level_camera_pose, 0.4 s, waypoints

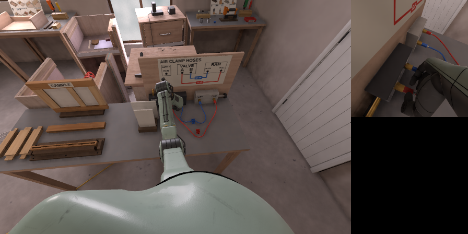R -23 754 661, -32 91 26, 95 32 7, 10, tips 22 36 129, 23 78 129, 8 52 88, -13 49 78. Base. Head 28 53. Camera 1601, 0 80 60, 100 0 0
R494688415468591526595532507010t500500500i500500500m500500500r500500500 B500500500 E500500

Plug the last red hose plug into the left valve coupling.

R498683411467592523594530514010i500500502m500500501r499500502
